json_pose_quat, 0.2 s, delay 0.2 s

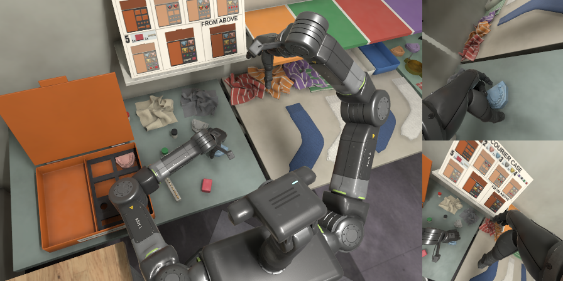R 471 -151 1306, 0 0 -100, 100 0 0, 96, tips 15 -12 123, 21 106 124, 4 106 125, -13 107 122, -28 104 102. L 511 -88 826, 1 -1 -100, -64 77 -2, 51, tips 14 -2 124, 15 -92 125, 6 -43 74, -10 -40 66, -22 -39 59. Base. Camera -26 212 1901, 46 -23 -86, -34 -94 7
{"right": {"position": [0.471, -0.151, 1.306], "rotation": [0.002, -0.707, -0.707, 0.002], "gripper": 0.096, "thumb": [0.015, -0.012, 0.123], "index": [0.021, 0.106, 0.124], "middle": [0.004, 0.106, 0.125], "ring": [-0.013, 0.107, 0.122], "little": [-0.028, 0.104, 0.102]}, "left": {"position": [0.511, -0.088, 0.826], "rotation": [0.004, -0.342, 0.939, -0.009], "gripper": 0.051, "thumb": [0.014, -0.002, 0.124], "index": [0.015, -0.092, 0.125], "middle": [0.006, -0.043, 0.074], "ring": [-0.010, -0.040, 0.066], "little": [-0.022, -0.039, 0.059]}, "base": [0.000, 0.000, 0.000]}

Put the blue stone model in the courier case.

{"right": {"rotation": [0.001, -0.707, -0.707, 0.002]}, "left": {"position": [0.510, -0.088, 0.821], "gripper": 0.040, "thumb": [0.015, -0.009, 0.124], "index": [0.015, -0.084, 0.125], "middle": [0.006, -0.044, 0.073]}}
